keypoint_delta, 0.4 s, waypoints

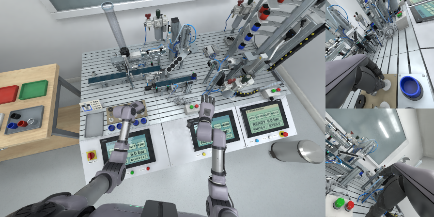R 255 675 281, 27 80 53, 11 -57 81, 96, tips 15 -12 123, 26 105 124, 5 106 125, -16 106 122, -40 102 103. L -166 838 300, 2 100 2, -67 3 -74, 2, tips 15 -40 125, 21 -58 126, 5 -55 125, -11 -40 63, -27 -38 58. Base. Camera 886, 0 93 36, 100 0 0

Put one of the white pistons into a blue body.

L504464485503500504497500497t500495499i500503499m500502499r500499498l500499498 B500500500
